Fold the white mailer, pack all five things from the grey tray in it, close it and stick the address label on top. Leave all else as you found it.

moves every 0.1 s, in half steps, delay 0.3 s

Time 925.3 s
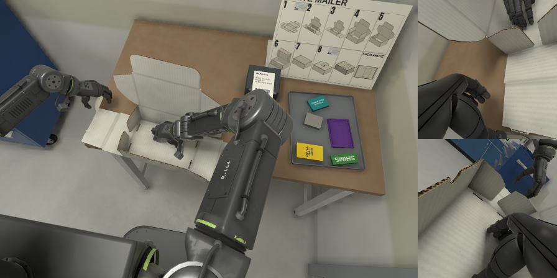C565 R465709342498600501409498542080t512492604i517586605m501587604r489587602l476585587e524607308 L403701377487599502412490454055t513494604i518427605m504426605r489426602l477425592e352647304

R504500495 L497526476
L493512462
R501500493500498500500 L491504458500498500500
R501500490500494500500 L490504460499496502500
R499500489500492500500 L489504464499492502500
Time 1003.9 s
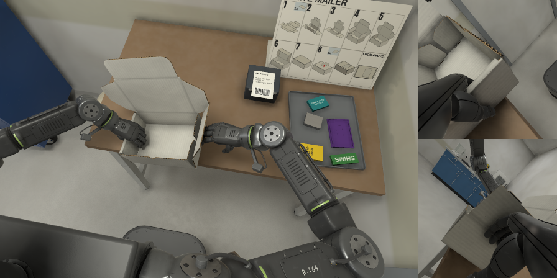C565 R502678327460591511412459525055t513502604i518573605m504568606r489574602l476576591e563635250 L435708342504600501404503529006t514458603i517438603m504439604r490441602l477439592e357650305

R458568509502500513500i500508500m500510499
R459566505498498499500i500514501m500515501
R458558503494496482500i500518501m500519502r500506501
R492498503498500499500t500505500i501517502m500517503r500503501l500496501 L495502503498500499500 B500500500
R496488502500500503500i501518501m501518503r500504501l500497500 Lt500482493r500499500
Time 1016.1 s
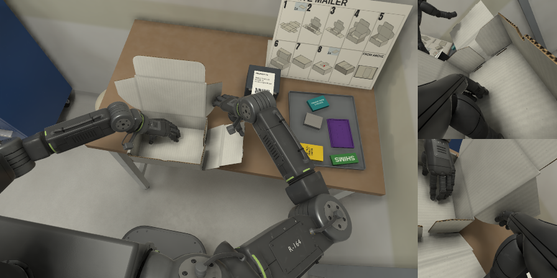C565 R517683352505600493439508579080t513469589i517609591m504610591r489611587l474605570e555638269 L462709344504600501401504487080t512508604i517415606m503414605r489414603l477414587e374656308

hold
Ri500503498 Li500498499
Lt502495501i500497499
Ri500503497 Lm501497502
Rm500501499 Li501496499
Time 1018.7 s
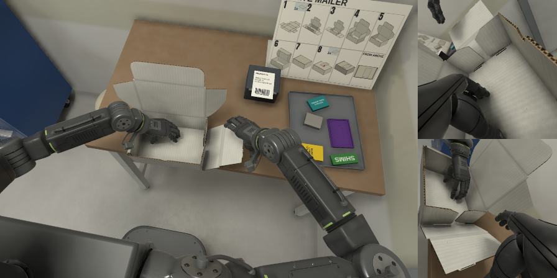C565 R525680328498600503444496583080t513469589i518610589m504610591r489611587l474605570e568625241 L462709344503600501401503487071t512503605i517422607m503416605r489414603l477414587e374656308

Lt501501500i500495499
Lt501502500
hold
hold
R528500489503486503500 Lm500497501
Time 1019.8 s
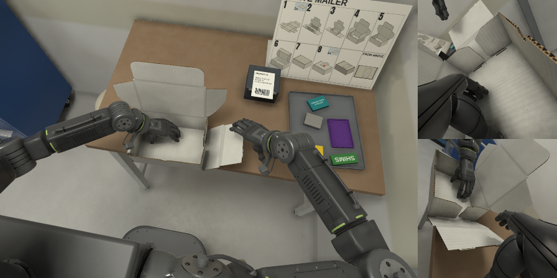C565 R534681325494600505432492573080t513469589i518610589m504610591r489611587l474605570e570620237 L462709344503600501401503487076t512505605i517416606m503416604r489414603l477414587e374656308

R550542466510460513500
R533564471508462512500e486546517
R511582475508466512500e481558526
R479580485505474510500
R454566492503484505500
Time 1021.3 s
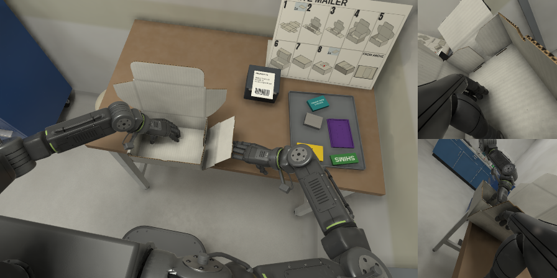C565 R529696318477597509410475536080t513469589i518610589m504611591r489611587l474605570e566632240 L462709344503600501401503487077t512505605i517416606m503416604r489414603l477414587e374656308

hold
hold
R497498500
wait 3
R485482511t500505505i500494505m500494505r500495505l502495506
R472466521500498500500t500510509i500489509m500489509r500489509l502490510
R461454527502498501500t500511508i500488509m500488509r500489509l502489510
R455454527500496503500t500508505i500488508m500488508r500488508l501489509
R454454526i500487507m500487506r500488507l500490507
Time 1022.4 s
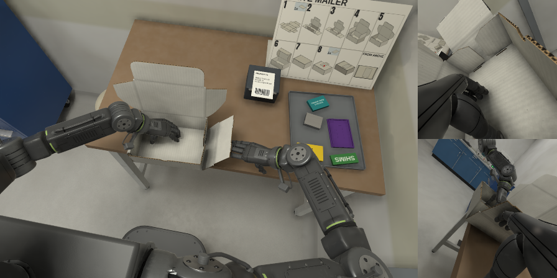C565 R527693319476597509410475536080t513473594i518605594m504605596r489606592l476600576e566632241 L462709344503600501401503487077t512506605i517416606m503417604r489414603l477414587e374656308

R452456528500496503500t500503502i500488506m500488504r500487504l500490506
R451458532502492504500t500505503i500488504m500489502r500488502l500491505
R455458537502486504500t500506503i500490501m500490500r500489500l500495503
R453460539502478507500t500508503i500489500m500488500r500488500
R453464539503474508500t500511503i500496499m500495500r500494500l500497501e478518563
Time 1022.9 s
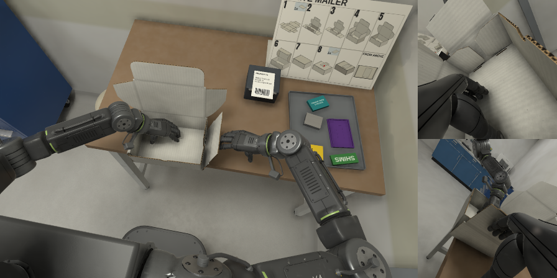C565 R518684325475596509410473533080t513483600i518585605m504585605r489585602l477583588e565633245 L462709344503600501401503487077t512506605i517416606m503416605r489414603l477414587e374656308

R449472538504476511500t500511502i500496500m500496500r500495500l500496502
R444482534504480517500t500509501i500497500r500498500
R441498526504488520500t500506500l500497501
R439512519505494525500t500505500
R439528513505500525500t500505500
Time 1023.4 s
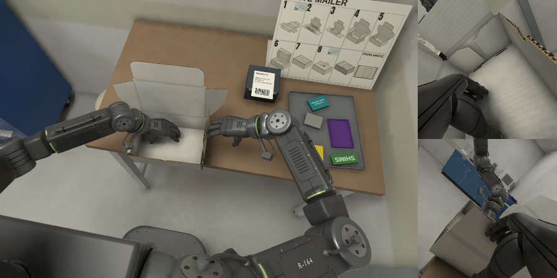C565 R508677332467594506408466518063t513498604i518574605m504573605r489574602l477578591e560637257 L462709344503600501401503487077t512506605i517416606m503416605r489414603l477414587e374656308

R444536510505500522500t500506500i500497500m500499500
R459532507503502515500t500502500i500502500m499500500
Rt500501500
Rm500501500
Ri500503500
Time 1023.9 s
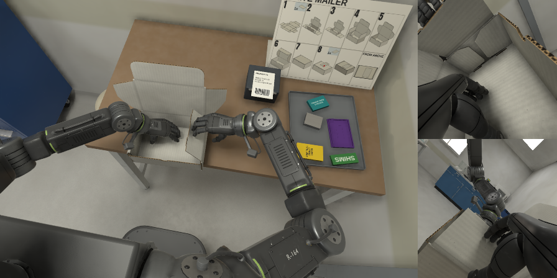C565 R497682335452587508414451515053t513506604i518571605m504572605r489574602l477576591e553646260 L462709344503600501401503487077t512506605i517416606m503416605r489414603l477414587e374656308

hold
Ri499504500
R496506499502500501500
R490518497502500507500
R487530497502498510500i500503500
R484536497
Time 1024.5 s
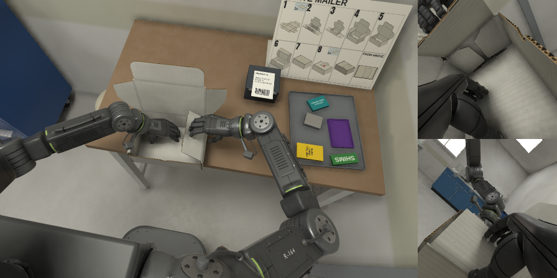C565 R496683335450586508415450515055t513506604i517573605m504573605r489574602l477576591e553647260 L462709344503600501401503487077t512506605i517416606m503416605r489414603l477414587e374656308

R487536500500500500500
R492532503498500487500i501499500
R495528503495500478500i500498500
R496522505495500469500i500498500m500497501
R495518503495500466500
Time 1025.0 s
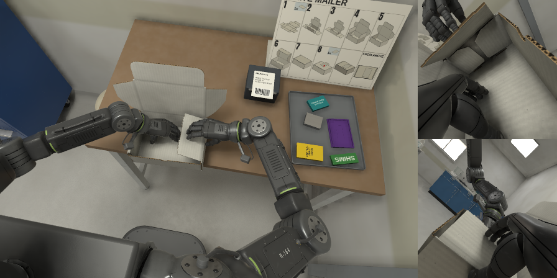C565 R493689335448585508416447514057t513506604i517576605m503575605r489574602l477576591e550650261 L462709344503600501401503487077t512506605i517416606m503416605r489414603l477414587e374656308

R492512503495500466500i500499500e511476520
R492508503495500472500m500496500
R493504502497500482500
Rm499497500
hold
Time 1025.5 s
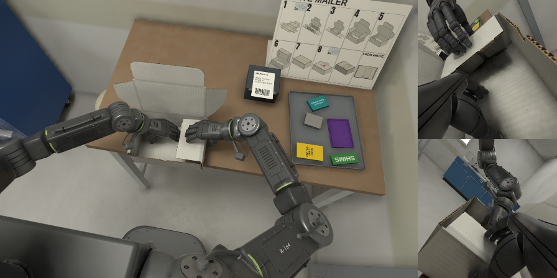C565 R493693336467594505407467516055t513506604i517574605m504574606r489574602l477576591e551647264 L462709344503600501401503487077t512506605i517416606m503416605r489414603l477414587e374656308

hold
R499508502498500487500
R496516502497500476500m500499499
R493522502495500466500
R492524501493500465500
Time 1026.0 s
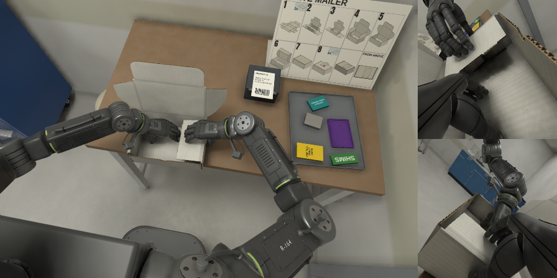C565 R493693336472596504405472516054t513506604i517574605m503572606r489574602l477576591e552646265 L462709344503600501401503487077t512506605i517416606m503416605r489414603l477414587e374656308

R492526501493500465500m500500501
R493526502495500469500m500501501
R496518502497500479500
R497510500
R497504500
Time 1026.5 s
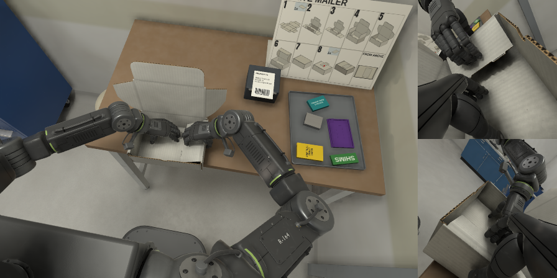C565 R492698336495600501402495516055t513506604i517574605m503573605r489574602l477576591e550644270 L462709344503600501401503487077t512506605i517416606m503416605r489414603l477414587e374656308

Rm501499500
hold
hold
R498504499t500505500i500495500m500500501r500495500l500494500
R500508497m499500500
R503512497t500505500i500501500r500495500l500494500
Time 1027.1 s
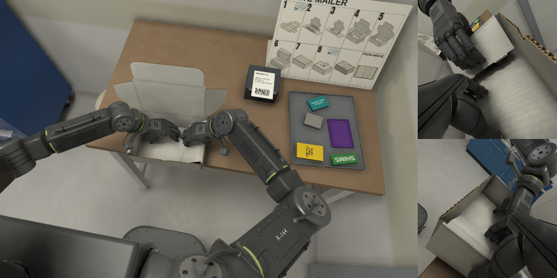C565 R492700336499600500401499517055t513506604i517574605m504573605r489574602l477576591e550644271 L462709344503600501401503487077t512505605i517416606m503416605r489414603l477414587e374656308

R506516500t500507500i500496500m500497500l500499500
R508518499t500507500r500499500
R511518499t500506500i500494500m501497500r500499500l500499500
R511518499t500506500i500494500m500497500r500498500l500497500
R510516498t501505500i500494500m500497500r500499500l500496500
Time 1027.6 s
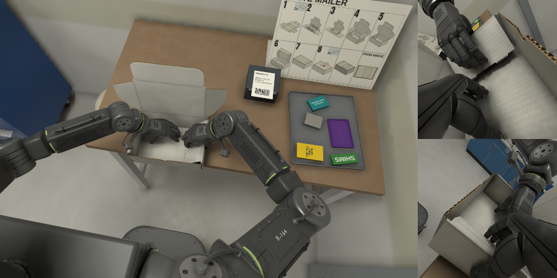C565 R493702336499600500401499516046t513512605i517570605m503571605r489568602l477569592e549644270 L462709344503600501401503487077t512505605i517416606m503416605r489414603l477414587e374656308

R510514498t500506499m500496500l500496500
R510512498t500506499i500495500m500496500r500499500l500496500
R511510499500500503500t500505499i500495499m500496499l500497500
R511508499500500506500t500504499i500494499m500496499l500497500
R508504499502500507500t500505499i500494499r500499500l500497500
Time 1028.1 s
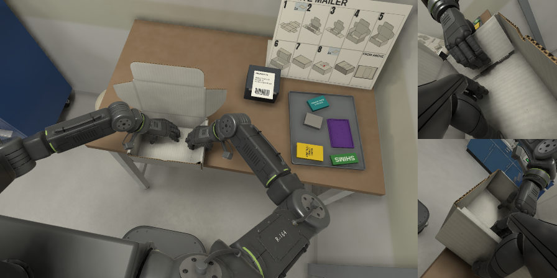C565 R495705335499600500401499516033t513520604i517565605m503567605r489567602l477564591e549645269 L462709344503600501401503487077t512505605i517416606m503416605r489414603l477414587e374656308

R507502498t500505499i500494500m500497500
R500500500500500500500t500506499i500494499m500497500r500499500l500498500 L500500500500500500500
R497500500t501506499i500493499m500496500r500498500l500498500
Rt501507499i500492499l500498500
Rt501509498i500492499m500496500r500498500l500498500 Li500498499
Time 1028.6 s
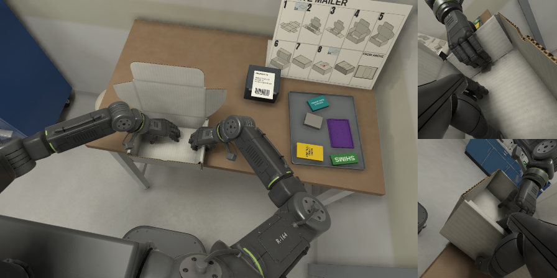C565 R496706335496600501401496516023t513526603i518561605m503562605r489566602l477560591e550646268 L462709344503600501401503487077t512505605i517416606m503416605r489414603l477414587e374656308

Rt500511496i499491498m500496499r500498500l500498500
Rt501513496i499490498m500495499r500498500l500498500
R501500498t501514496i499489498r500498500l500499500 L498510499
R504498495500502503500t501515495m500495499r500498500 L501520498
R505496494t501517494i500488497m500494498r500498500 L501524498
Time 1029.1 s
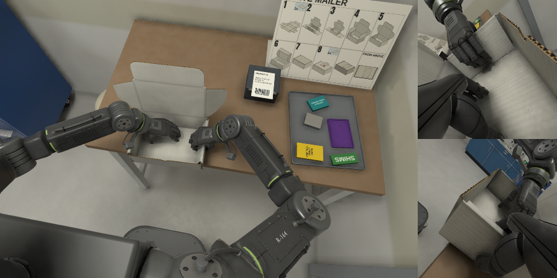C565 R496706335497600500401497516021t513526603i517559605m503561605r489563602l477558592e550646268 L462708344503600501401503487078t513506604i517417606m503415605r489414603l477414587e374656308

R504494495t502518493i500487496m500493498r500497500 L500524497
hold
Rt503518493i500486496m500493498r500497499l501498500
Rt503519492m500493498r500497499l500499500
Rt504520491i500486496m501493498l500499500 Lt500495501i500498499m500498501
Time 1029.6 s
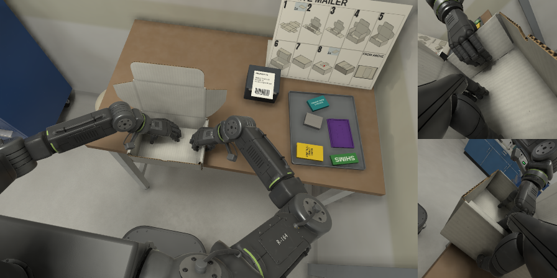C565 R497705335495600500402495517016t512529603i517557605m503559605r489560602l477558592e550645268 L463709345503600501401504487079t513509604i517418606m504417604r489414603l477414587e375656308

Rt504522490i500486496m501493498l500499500 Lt500490502i500501500m500499501
Rt504522490i499486496r500498500 Lt500486503i500502500m500500501
Rt504523489i499486496m500494498l500499500 Lt500490503i500499500m500499501
Rt504525487i499487495m500494498r500498500l500499500 Lm500498501
Rt505526487i500487496m500494499r500498500l500498500 Lt500493502i500497499
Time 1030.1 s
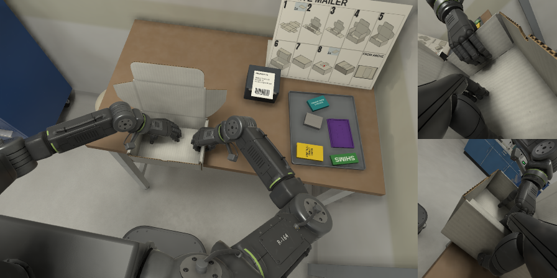C565 R497705335496600500402496517009t513531602i518552604m504554604r489556601l477556592e550645268 L463709345503600501401504487079t513510603i517420607m504417604r489414603l477414587e375656308

Rt505526486i500488495m500494498 Lt500492502i500499499
Rt505527485i500487495m500494498r501498500 Lt500495501i500498499
R494494500t506529483i499485494m500493497r501497500l500498500 Li500497499m500497501
Rt506530483 Lt500494502
Rt506531481i499484493m500492497r500497500 Lt500491503i500499500m500498502
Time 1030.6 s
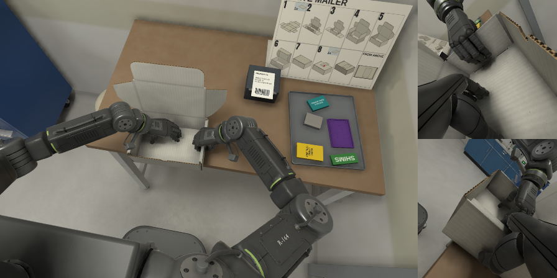C565 R498705334496600500402496517004t512533602i518549604m503551604r490554601l477554592e550645267 L463709345504600501401504487079t512510603i517419607m504418604r489414603l477414587e375656308

Rt506532480l500498500 Lt500492502i500498499m500498501
R496494502i498483493r500497499
Rt506533479m501492496r500497499 Lt500494502
Lt500495502i500497499m500497501
Lt500496501
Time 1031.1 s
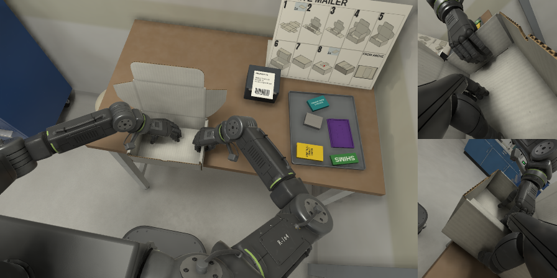C565 R497705335496600500402496517003t513533603i519549605m503550604r490551601l477552592e550645267 L463709345504600502401504487078t512509603i517419607m504417604r489414603l477414587e375656308

Rt507533479i500483492l501498499 Lt501497501i501496499
hold
Lt501493502i500498499m500498501
Lt500494501i500498499m500497501
R497500503502500501500t506528484i503487494m500493497l499500500 Lt500496501i500497499
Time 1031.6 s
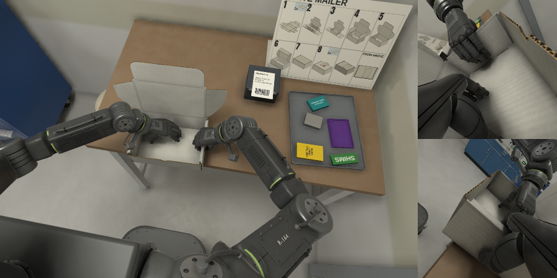C565 R497705334496600500402496517003t512533603i514549605m504550604r490551601l477551591e550645268 L463709345503600501401503487079t512510603i517419607m504417604r489414603l477414587e375656308

R500506503502500504500t506523488i503490496m500495498r500499500
R502514504t505520491i502492497m500496499
R503518503t504517493i500493498m500497499 Lt500497501
R502524501t503515494i499493498l500499500 Li500496499
R502528501t502514494i499494498
R502530501t502513495l501499500
R503528500t502512495i500494498 Lt501498501
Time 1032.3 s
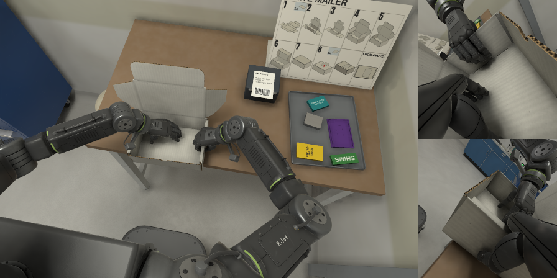C565 R498706335494600501402493517004t513534603i518550605m503551604r490552602l476552591e550646267 L463709344503600502401503487079t512509603i517418606m503417604r489414603l477414587e375656308

R503530500t501511496i500492497m500497499
Ri500493498
hold
R504526498
Rt500511496
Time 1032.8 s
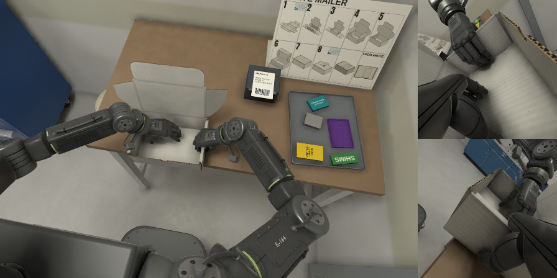C565 R498708335494600502402494517005t514533603i518549605m503551604r490551602l477552592e549647267 L463709344503600502401503487080t511508604i517415605m503416604r489414603l477414587e375656308

hold
hold
R503514500 L496512502497502500500
R501504498494502500500 L494502500497504500500
R500500500 L494482500497504497500
R498496499496500499500 L494458500
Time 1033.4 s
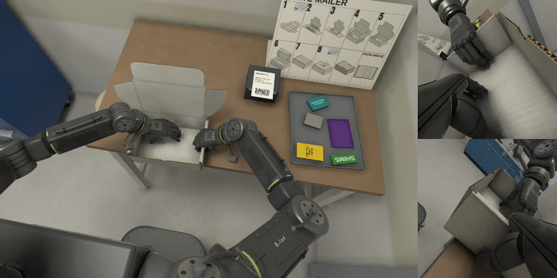C565 R498708335495600503402494516005t514532603i518549605m503550604r490551602l477552592e549647267 L463709344503600502401503487080t511508604i517414605m503416604r489414603l477414587e375656308

L489422501
L480392499501502496500m500499500
R498498496500500500500 L498500496500500500500
hold
hold
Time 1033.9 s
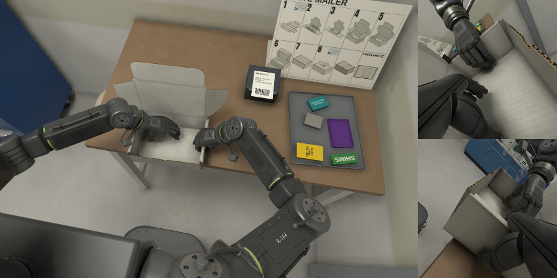C565 R498707335496600501402496517005t513532603i518550605m503551604r490551602l477552592e550646267 L462701345504600500401504489080t513507604i517414605m504414605r489414603l477414587e371653310

hold
hold
R498500499 L494456495501500498500
R498502499 L485412493
L465380491501500496500
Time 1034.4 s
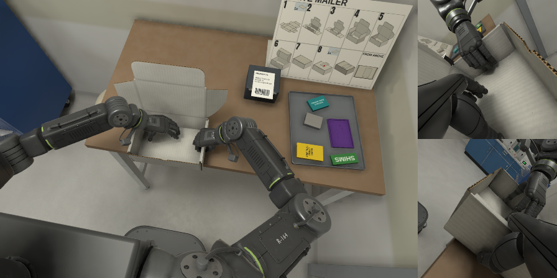C565 R498707335496600501402496517005t513532603i518550605m503551604r490551602l477552592e550646267 L462703345504600500401504489080t513507604i517414605m504414605r489414603l477414587e373654309

L444380491501498496500
L414396492501490493500
L393416492501482493500
R502502501499502502500 L379440494501478493500
R503502505 L377458492500478494500
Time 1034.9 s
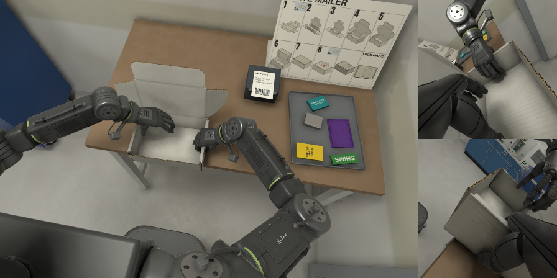C565 R498707335496600501402495517005t513532603i518550605m503551604r490551602l477552592e550646267 L456685343506600502401506488080t513507604i517414605m504414605r489414603l477414587e362648310

R514502512 L377472492500480494500
R523502520500502500500 L377480492500480494500
R533500529 L379484494500480494500
R540500537 L380484495501480496500
R541500538500504500500 L382486496500480497500
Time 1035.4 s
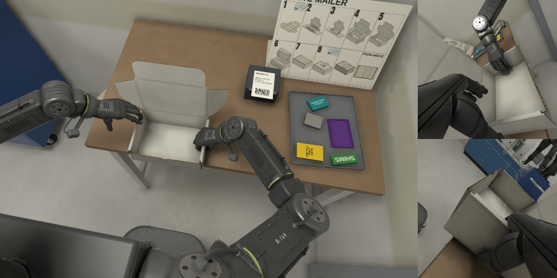C565 R499707336495600501402495517005t513532603i518550605m503551604r490551602l477552592e549646268 L432674342511599504404512474080t513507604i517414605m504414605r489414603l477414587e339638299

R540500537 L384488497500478497500
R537500534 L385492496500478497500
R536500531500502500500 L386492494503476497500
R535498530 L384494490503476497500
R535496530500502500500 L383494489501476498500
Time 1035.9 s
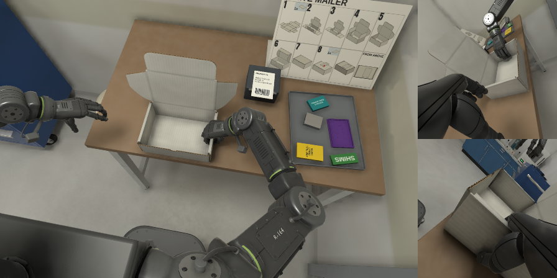C565 R506707344495600501402495519005t513532603i518550605m503551604r490551602l477552592e547646273 L408671341514599506410515460080t513507604i517414605m504413605r489414603l477414587e322620284

R535498530502504501500 L381494485501474498500
R531498529 L385494486501474498500
R523500520t502512496 L416494491501480498500
L453496494
L483498496500496500500
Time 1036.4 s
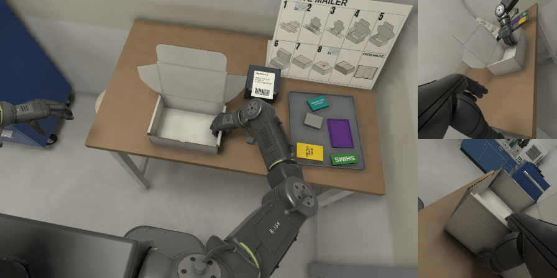C565 R513707351495600501402495521005t513532603i518550605m503550604r490551602l477552592e544645278 L384670339515598510418518445080t513507604i517414605m504413605r489414603l477414587e317594272

hold
hold
hold
hold
hold
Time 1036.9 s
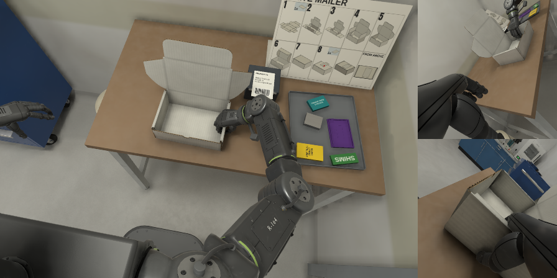C565 R515707353495600501402495521005t514532604i518550605m503550604r490551602l477551592e543644279 L375670338514598512423519440080t513507604i517414605m504413605r489414603l477414587e317590269

R502498494 L504498495
hold
hold
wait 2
Rt501510496i499494498
Rt500504499i500497499m500499500r500499500
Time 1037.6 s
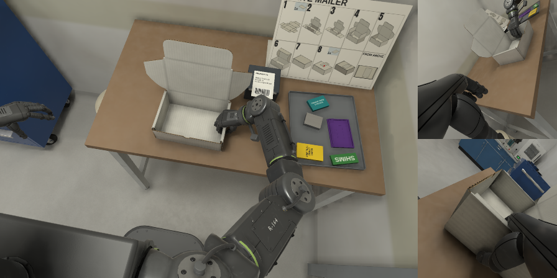C565 R516707352495600501402495521005t514532604i518550605m503550604r490551602l477551592e543644279 L376670338514598511423518440080t513507604i517414605m504413605r489414603l477414587e317590269

R501500498500500500500t500499500i500501500m500501500r500501500
Rt500499500l500501500
Rt500499500i500502500m500502500r500502500l500503500
Rt500498500i500502500m500503500r500503500l500504500
Rt500495500i500505500m500505500r500505500l500505500
Rt500488500i500509500m500510500r500510500l500510500
Rt499486501i500511500m500511501r500511500l500511500
hold
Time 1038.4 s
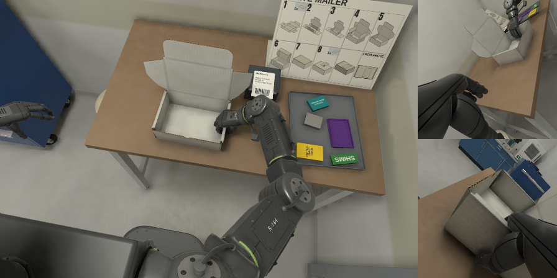C565 R516707352495600501402495521013t514528604i518554605m503554605r490555602l477556592e543644279 L376670338514598511423518440080t513507604i517414605m504413605r489414603l477414587e317590269

Rt499494500l500504500
hold
Ri500501500
hold
R501496496
